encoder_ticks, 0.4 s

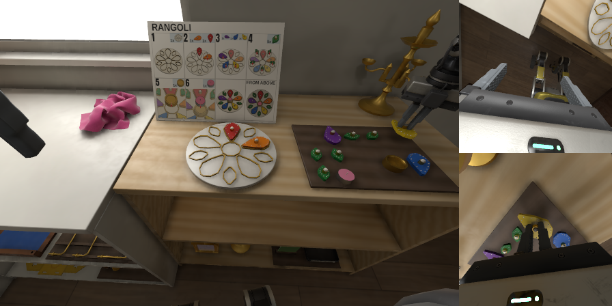R joints 83 67 -75 50 -98 95 -152, 450 -596 65, 0 0 -100, -71 -70 0, 12. L joints 128 60 -85 124 -52 109 -108, 282 219 264, 0 0 -100, 0 -100 0, 110. Torso joints 330. Base. Head -10 46. Camera 119 -14 384, 68 -12 -72, -17 -98 0
2992,2813,1194,2620,938,3125,318,12,3500,2726,1082,3455,1459,3287,815,110,330,0,0,2048,1935,2572

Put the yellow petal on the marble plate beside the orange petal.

2965,2871,1211,2922,974,3148,496,0,3499,2726,1082,3454,1459,3287,815,110,330,0,0,2048,1936,2571
